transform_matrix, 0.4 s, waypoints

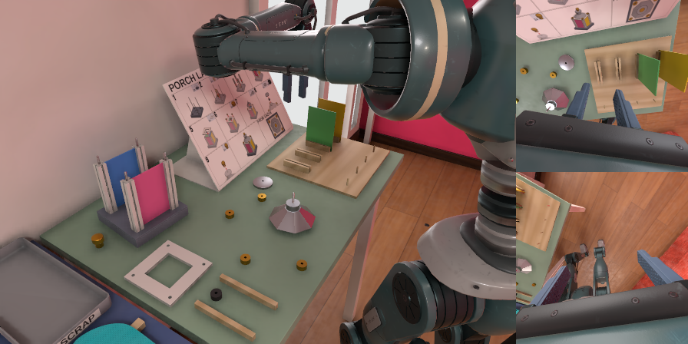R 357 -215 383, 0 0 -100, 0 -100 0, 110. L 484 257 209, 0 0 -100, 45 -89 0, 39. Base. Camera -458 493 614, 82 -12 -55, -15 -99 0
right matrix: 1.000 0.000 0.000 0.357 0.000 -1.000 0.000 -0.215 0.000 0.000 -1.000 0.383; gripper: 0.110
left matrix: 0.891 0.453 -0.001 0.484 0.453 -0.891 -0.003 0.257 -0.002 0.003 -1.000 0.209; gripper: 0.039
base: 0.000 0.000 0.000

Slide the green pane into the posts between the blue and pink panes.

left matrix: 0.666 0.746 -0.001 0.544 0.746 -0.666 -0.003 0.178 -0.003 0.001 -1.000 0.187
